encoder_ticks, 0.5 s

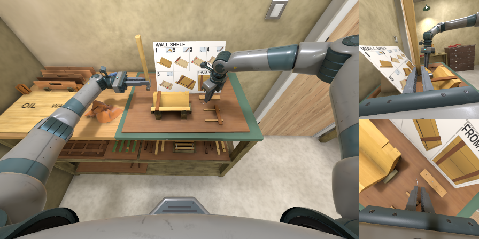R joints 97 31 -113 93 -94 62 24, 695 -164 61, 19 6 -98, 62 -78 8, 12. L joints 53 34 -45 56 -36 78 -91, 729 174 163, 4 -100 0, -100 -4 0, 15. Torso joints 680. Base. Head 0 52. Camera 132 1 598, 61 0 -79, 0 -100 0
3148,2404,765,3102,980,2757,2324,12,2652,2439,1531,2681,1637,2933,1009,15,680,0,0,2048,2047,2640

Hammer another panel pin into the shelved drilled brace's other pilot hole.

3117,2346,772,2970,1098,2848,2077,17,2651,2439,1531,2683,1639,2933,1009,0,680,0,0,2048,2047,2640
